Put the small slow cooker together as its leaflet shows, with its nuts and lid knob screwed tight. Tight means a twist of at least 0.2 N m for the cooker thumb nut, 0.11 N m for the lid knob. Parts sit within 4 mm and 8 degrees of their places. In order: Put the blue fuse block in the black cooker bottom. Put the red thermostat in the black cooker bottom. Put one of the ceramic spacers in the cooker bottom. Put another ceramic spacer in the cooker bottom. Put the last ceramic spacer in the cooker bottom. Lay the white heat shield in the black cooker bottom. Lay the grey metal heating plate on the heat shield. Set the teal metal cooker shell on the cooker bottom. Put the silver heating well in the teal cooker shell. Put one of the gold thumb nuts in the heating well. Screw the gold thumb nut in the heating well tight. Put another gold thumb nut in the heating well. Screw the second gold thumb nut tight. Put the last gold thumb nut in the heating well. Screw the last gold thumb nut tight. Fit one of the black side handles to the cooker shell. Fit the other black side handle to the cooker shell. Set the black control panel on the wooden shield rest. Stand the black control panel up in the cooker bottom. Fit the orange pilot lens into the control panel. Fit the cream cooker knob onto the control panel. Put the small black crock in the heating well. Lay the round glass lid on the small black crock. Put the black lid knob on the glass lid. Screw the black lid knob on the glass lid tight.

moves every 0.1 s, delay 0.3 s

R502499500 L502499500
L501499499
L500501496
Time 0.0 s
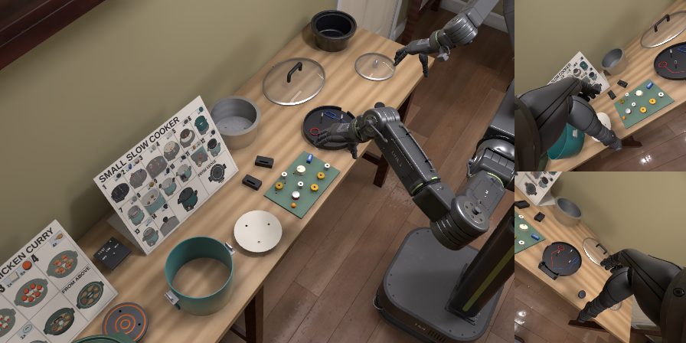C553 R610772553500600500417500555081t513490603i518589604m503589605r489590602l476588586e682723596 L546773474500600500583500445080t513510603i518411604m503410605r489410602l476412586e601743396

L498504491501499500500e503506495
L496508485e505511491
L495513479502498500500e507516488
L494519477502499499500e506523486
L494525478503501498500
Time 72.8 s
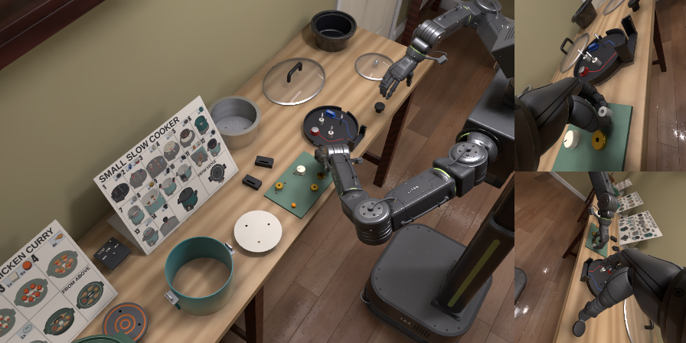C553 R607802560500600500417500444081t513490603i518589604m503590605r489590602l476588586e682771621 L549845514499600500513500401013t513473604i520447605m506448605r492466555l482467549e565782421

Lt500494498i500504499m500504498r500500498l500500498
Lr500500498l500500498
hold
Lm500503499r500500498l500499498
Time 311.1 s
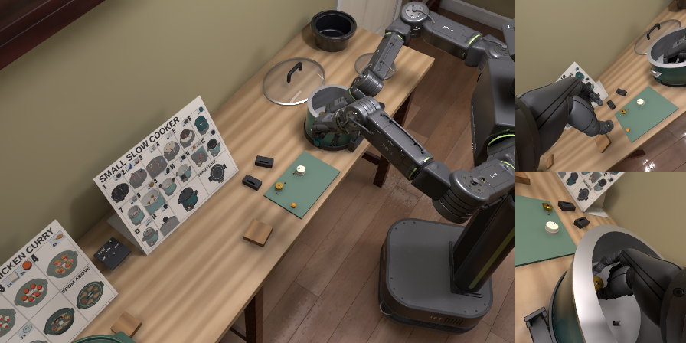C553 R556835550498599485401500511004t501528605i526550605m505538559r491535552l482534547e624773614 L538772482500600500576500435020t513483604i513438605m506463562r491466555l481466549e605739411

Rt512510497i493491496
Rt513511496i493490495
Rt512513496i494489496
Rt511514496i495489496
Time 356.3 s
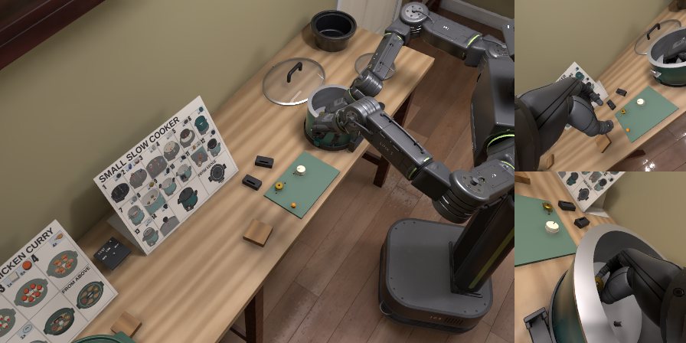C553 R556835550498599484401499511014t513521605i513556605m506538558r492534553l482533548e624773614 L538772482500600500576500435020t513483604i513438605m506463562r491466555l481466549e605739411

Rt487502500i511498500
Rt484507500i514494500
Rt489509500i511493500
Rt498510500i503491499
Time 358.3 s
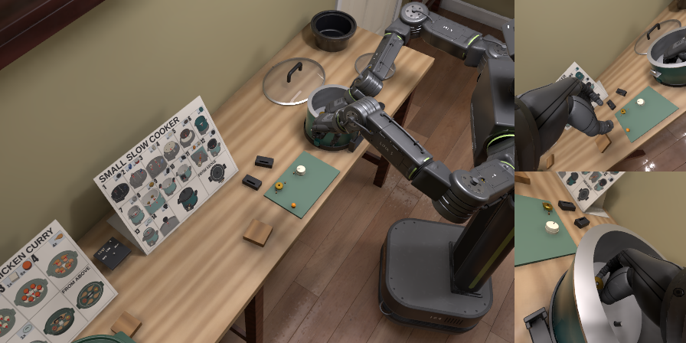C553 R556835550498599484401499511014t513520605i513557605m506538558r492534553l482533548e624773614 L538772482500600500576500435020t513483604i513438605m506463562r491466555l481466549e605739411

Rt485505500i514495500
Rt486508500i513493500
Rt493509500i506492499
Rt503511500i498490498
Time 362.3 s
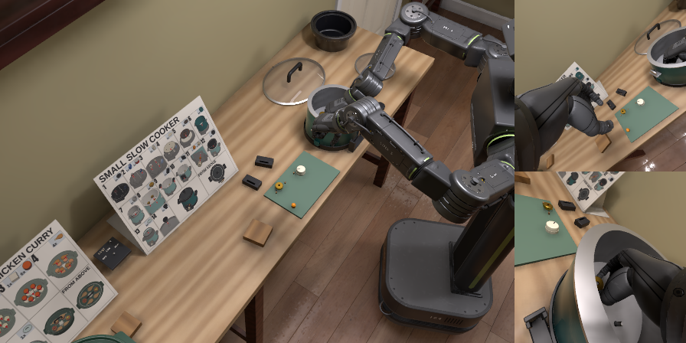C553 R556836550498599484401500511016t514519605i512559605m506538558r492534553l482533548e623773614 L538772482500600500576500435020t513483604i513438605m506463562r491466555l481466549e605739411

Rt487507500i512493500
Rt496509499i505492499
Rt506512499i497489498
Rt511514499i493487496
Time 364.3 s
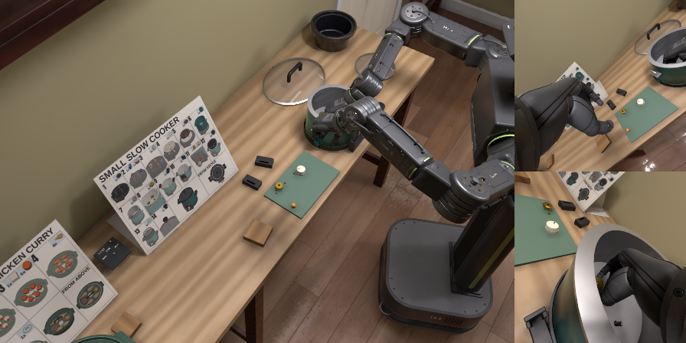C553 R556836550498599484401500511018t513518604i512560605m506538558r492534553l482533548e623773614 L538772482500600500576500435020t513483604i513438605m506463562r491466555l481466549e605739411

Rt492509500i508492500
Rt501511499i499490498
Rt509513499i493487497
Rt511513499i492487496
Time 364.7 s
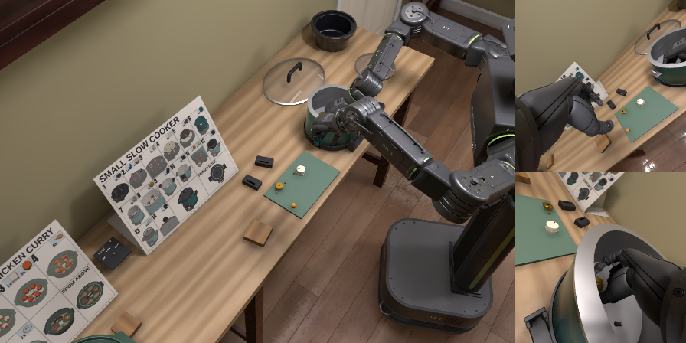C553 R556836550498599485401500511009t497524605i528554606m506538558r492534553l482533548e623773614 L538772482500600500576500435020t513483604i513438605m506463562r491466555l481466549e605739411

Rt512508500i494491497
Rt512508499i494491496
Rt512508498i494491496
Rt513509498i494491496
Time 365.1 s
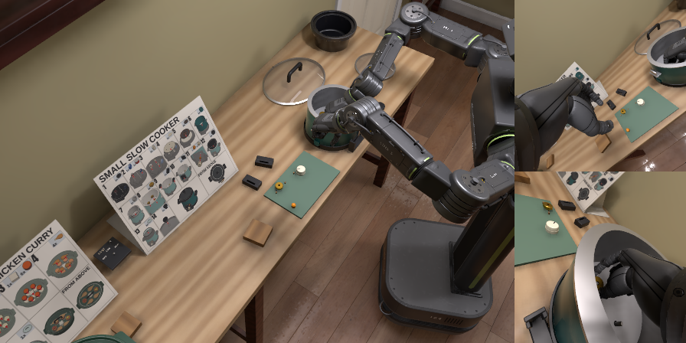C553 R556836550498599485401500511004t500528605i525550606m506538558r492534553l482533548e623773614 L538772482500600500576500435020t513483604i513438605m506463562r491466555l481466549e605739411

Rt513510497i493491496
Rt513512497i493490496
Rt512513496i494489496
Rt511514496
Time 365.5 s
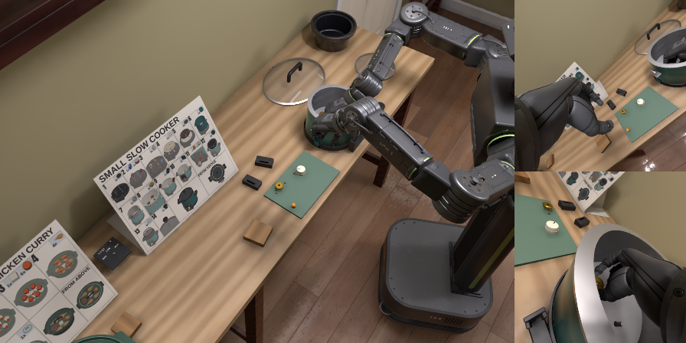C553 R555836550498599484401500511009t504524605i521553606m506538558r492534553l482533548e623773614 L538772482500600500576500435020t513483604i513438605m506463562r491466555l481466549e605739411

Rt509515495
Rt503499499i498503500
Rt502496499i499505500
Rt500497500i500505500
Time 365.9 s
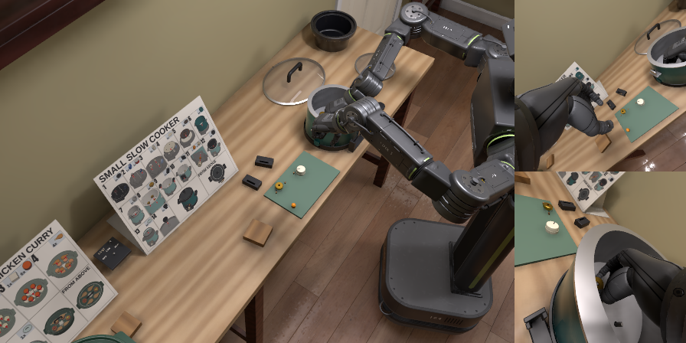C553 R555836550498599484401499511012t512522605i513555605m506538558r492534553l482533548e623773614 L538772482500600500576500435020t513483604i513438605m506463562r491466555l481466549e605739411

Rt494498500i505502500
Rt487502500i511498500
Rt484506500i514494500
Rt489508500i511493500
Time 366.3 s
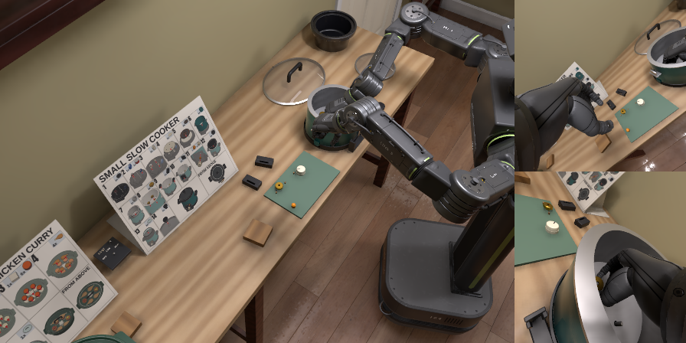C553 R556836550498599485401500511018t512518605i514560605m506538558r492534553l482533548e623773614 L538772482500600500576500435020t513483604i513438605m506463562r491466555l481466549e605739411

Rt498510500i503491499
Rt507513499i496489497
Rt511514499i492487496
Rt512509499i494490497
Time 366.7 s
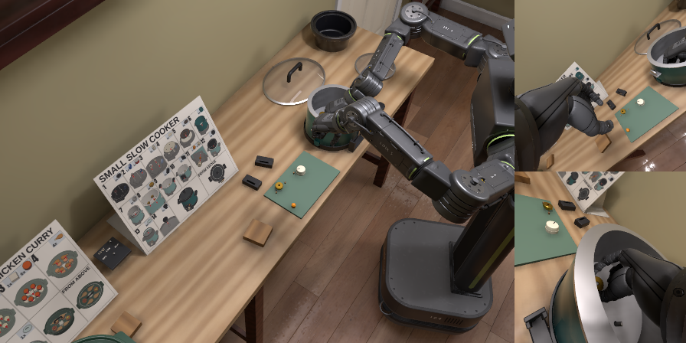C553 R556836550498599485401500511007t497525605i528552605m506538558r492534553l482533548e623773614 L538772482500600500576500435020t513483604i513438605m506463562r491466555l481466549e605739411

Ri494491497
Rt512508498i494491496
Rt512509498i493491496
Rt512510497i493491496
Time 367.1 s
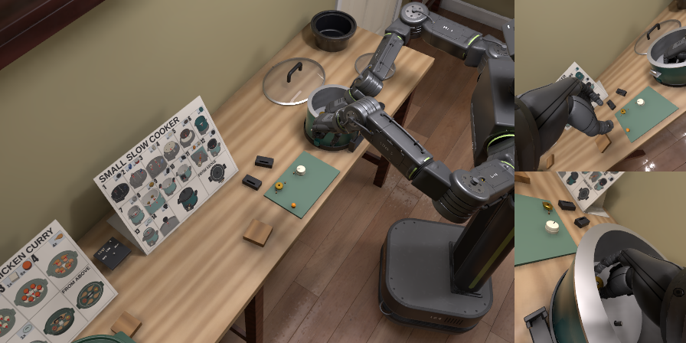C553 R556836550498599485401500511004t500527605i525550605m506538558r492534553l482533548e623773614 L538772482500600500576500435020t513483604i513438605m506463562r491466555l481466549e605739411

Rt513511497i494490496
Rt512513496i494489496
Rt512514496
hold
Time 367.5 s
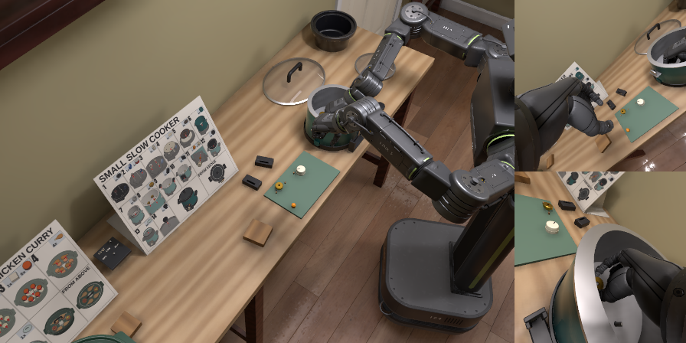C553 R555836549498599484401500511010t506523605i518554605m506538558r492534553l482533548e623773614 L538772482500600500576500435020t513483604i513438605m506463562r491466555l481466549e605739411

Rt504500499i498502500
Rt502497499i498505500
Rt501497499i498505500
Rt497498500i503503500
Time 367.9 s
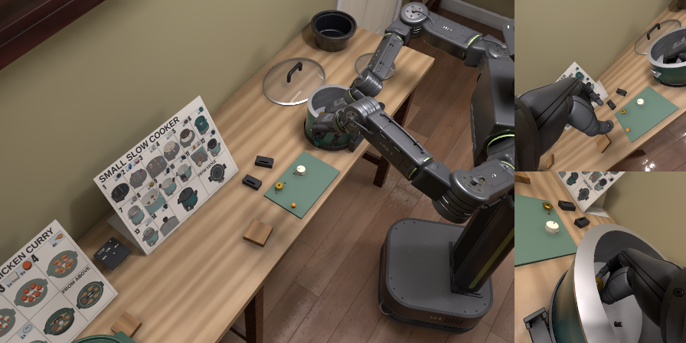C553 R555836550498599484401499511013t513521605i513555605m506538558r492534553l482533548e623773614 L538772482500600500576500435020t513483604i513438605m506463562r491466555l481466549e605739411

R501500500t490500500i509500500
Rt485505500i514495500
Rt486508500i513493500
Rt494509500i507492499
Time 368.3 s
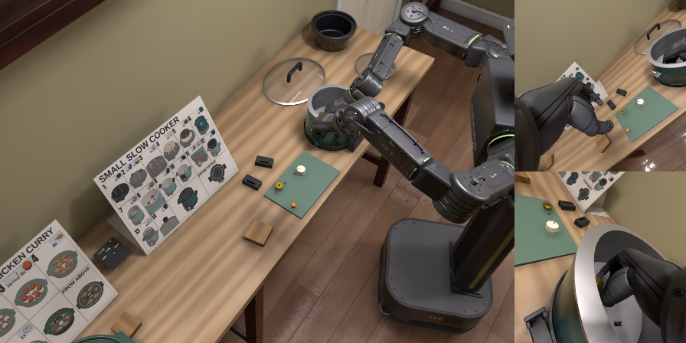C553 R556836550498599485401500511018t510518605i516560605m506538558r492534553l482533548e623773614 L538772482500600500576500435020t513483604i513438605m506463562r491466555l481466549e605739411

Rt503511500i498490498
Rt510513499i493487497
Rt512509499i493490497
Rt512508499
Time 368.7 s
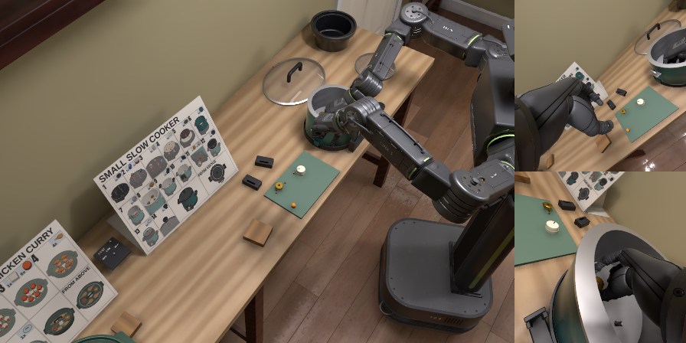C553 R556836550498599485401500511004t498527605i527551605m506538558r492534553l482533548e623773614 L538772482500600500576500435020t513483604i513438605m506463562r491466555l481466549e605739411

Ri494491497
Rt512509498i494491496
Rt512510498i493491496
Rt513511497
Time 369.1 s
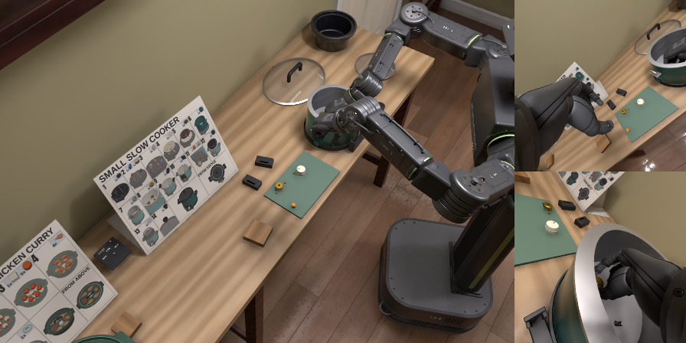C553 R556836550498599485401500511005t501526605i524551605m506538558r492534553l482533548e623773614 L538772482500600500576500435020t513483604i513438605m506463562r491466555l481466549e605739411

Rt513512496i494490496
Rt512513496i495489496
hold
Rt505501500i497501500
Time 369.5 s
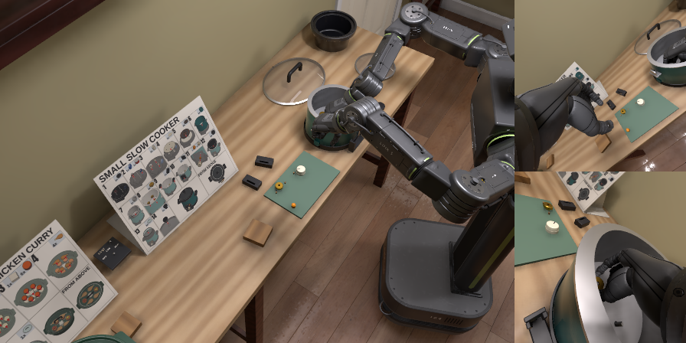C553 R556836549498599484401500511010t506523605i518554606m506538558r492534553l482533548e623773614 L538772482500600500576500435020t513483604i513438605m506463562r491466555l481466549e605739411

Rt503498499i498503500
Rt502496499i498505500
Rt499497500i501504500
Rt493499500i507501500
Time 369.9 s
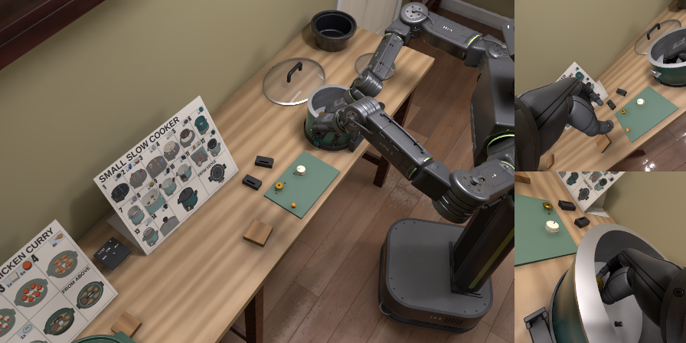C553 R556836550498599484401499511014t513521605i513557606m506538558r492534553l482533548e623773614 L538772482500600500576500435020t513483604i513438605m506463562r491466555l481466549e605739411

Rt487503500i513497500
Rt485507500i514493500
Rt490508500i509492500
Rt499510500i501491499
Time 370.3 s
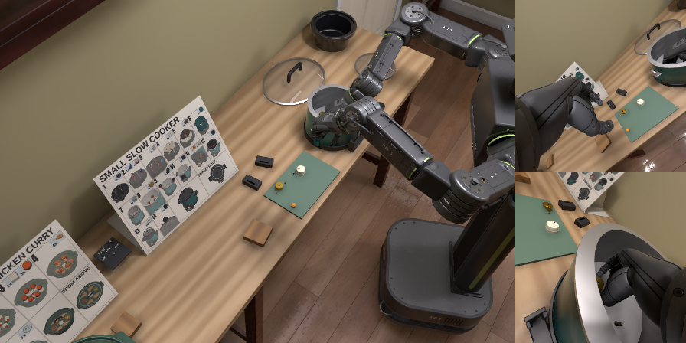C553 R556836550498599485401500511017t507519605i519559606m506538558r492534553l482533548e623773614 L538772482500600500576500435020t513483604i513438605m506463562r491466555l481466549e605739411

Rt508513499i494488497
Rt511513499i492487496
Rt512508500i494491497
Rt511508499
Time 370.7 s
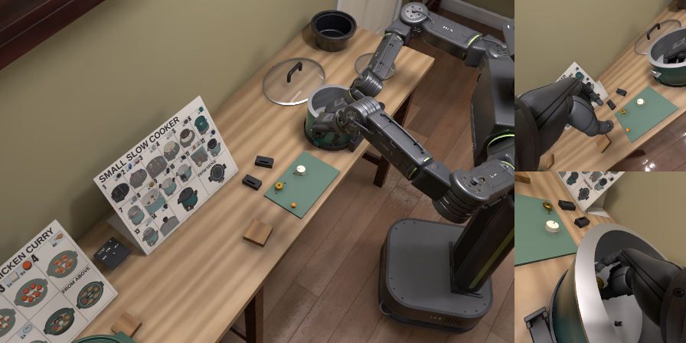C553 R556836550498599485401500511004t499528605i526550605m506538558r492534553l482533548e623773614 L538772482500600500576500435020t513483604i513438605m506463562r491466555l481466549e605739411

Rt512508498i494491496
Rt512509498
Rt513510497i493491496
Rt513511497i494490496
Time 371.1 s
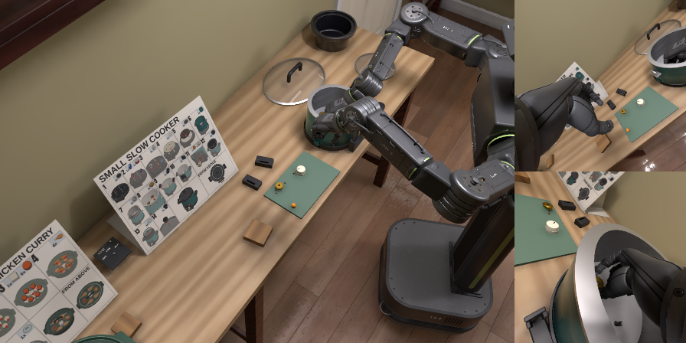C553 R556836550498599485401500511005t501526605i524551606m506538558r492534553l482533548e623773614 L538772482500600500576500435020t513483604i513438605m506463562r491466555l481466549e605739411

Rt512513496i494489496
Rt511514496i496488496
hold
Rt504500499i498502500
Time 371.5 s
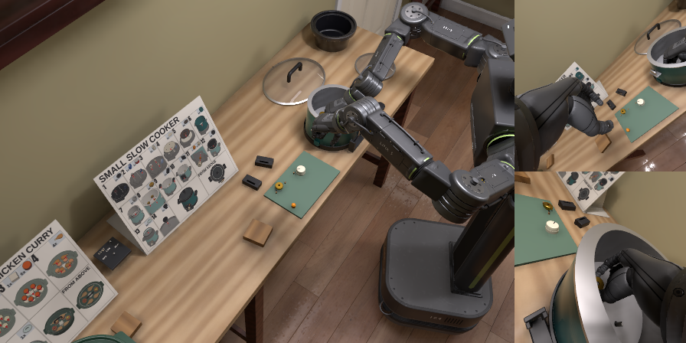C553 R556836549498599484401499511011t508522605i517554606m506538558r492534553l482533548e623773614 L538772482500600500576500435020t513483604i513438605m506463562r491466555l481466549e605739411

Rt503497499i499505500
Rt501496500i499505500
Rt495498500i504503500
Rt488501500i510499500
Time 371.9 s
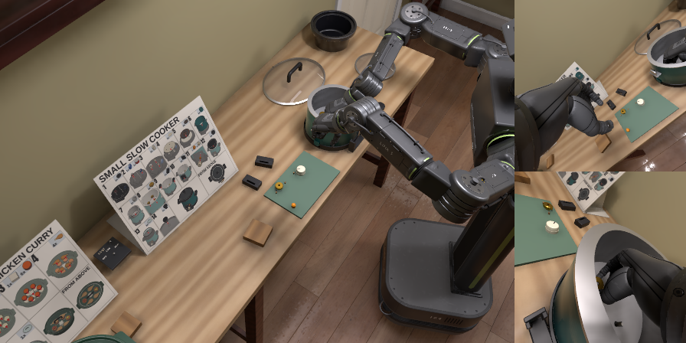C553 R556836550498599484401499511014t513520605i513557606m506538558r492534553l482533548e623773614 L538772482500600500576500435020t513483604i513438605m506463562r491466555l481466549e605739411

Rt484506500i514494500
Rt487508500i512493500
Rt496509499i505492499
Rt506512499i497489498
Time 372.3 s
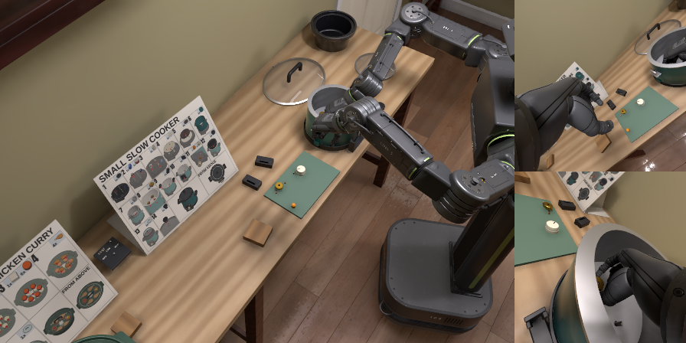C553 R556836550498599485401500511016t503520605i522558606m506538558r492534553l482533548e623773614 L538772482500600500576500435020t513483604i513438605m506463562r491466555l481466549e605739411

Rt511513499i493487496
Rt512508500i493490497
hold
Rt512508499
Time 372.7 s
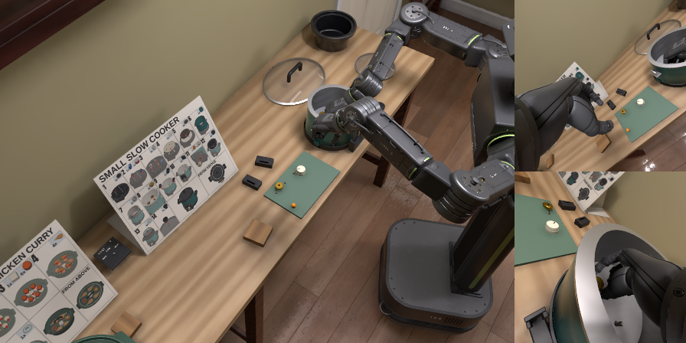C553 R556836550498599485401500511003t499528605i526550605m506538558r492534553l482533548e623773614 L538772482500600500576500435020t513483604i513438605m506463562r491466555l481466549e605739411

Rt512509498i494491496
Rt513510497i493491496
Rt513511497i493490496
Rt513512496i494489496
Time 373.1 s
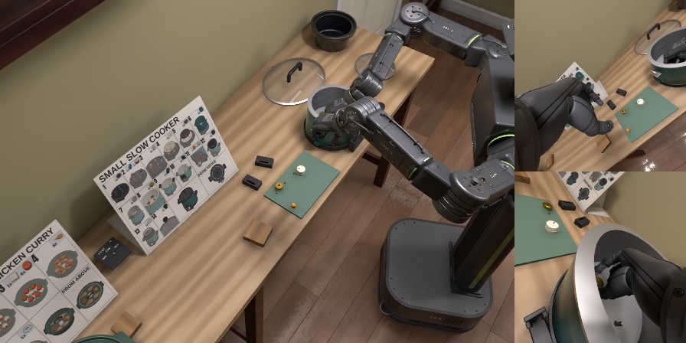C553 R556836550498599485401500511006t501526605i524551606m506538558r492534553l482533548e623773614 L538772482500600500576500435020t513483604i513438605m506463562r491466555l481466549e605739411

Ri496488496
Rt510515496i497488496
Rt505501500i497501500
Rt504498500i498504500
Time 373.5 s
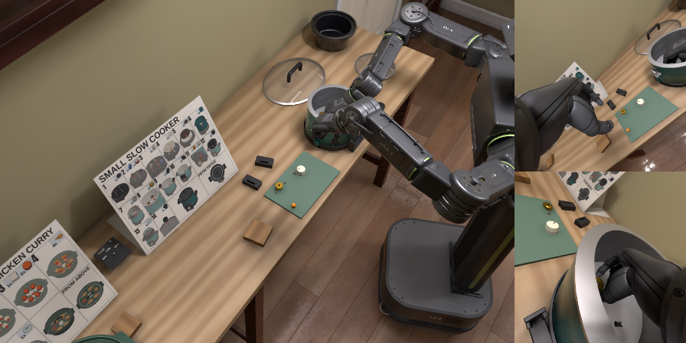C553 R555836549498599484401499511012t509522605i516555606m506538558r492534553l482533548e623773614 L538772482500600500576500435020t513483604i513438605m506463562r491466555l481466549e605739411

Rt502496500i498505500
Rt498497499i502503499
Rt491499499i508501499
Rt486504500i514496500
